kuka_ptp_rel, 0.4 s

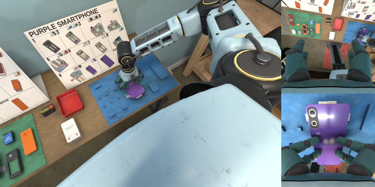R joints 77 56 -110 110 -109 65 -22, 402 -228 860, 0 0 -100, -14 -99 0, 35, tips 19 -26 111, 19 25 111, -19 25 110, -19 -25 111. L joints 121 28 -88 67 -70 115 -47, 508 172 1317, 0 0 -100, 0 -100 0, 112, tips 19 66 131, 19 -66 131, -19 -66 131, -19 66 131. Torso joints 780. Base. Head -40 64. Camera 102 -43 1460, 33 -28 -90, -65 -76 0

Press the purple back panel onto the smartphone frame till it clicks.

R: PTP_REL {A1 -0.48, A2 -0.42, A3 -0.10, A4 -0.76, A5 -0.19, A6 -0.49, A7 -0.14}
R: GRIP(35.0)
R: SET_thumb({thumb_x 0.0, thumb_y -0.1, thumb_z -0.9})
R: SET_index({index_x 0.0, index_y 1.4, index_z -0.6})
R: SET_middle({middle_x 0.0, middle_y 2.3, middle_z -0.6})
R: SET_ring({ring_x 0.0, ring_y -2.3, ring_z -0.7})
L: PTP_REL {A1 -0.03, A2 -0.17, A3 -0.04, A4 -0.26, A5 -0.05, A6 0.00, A7 -0.12}
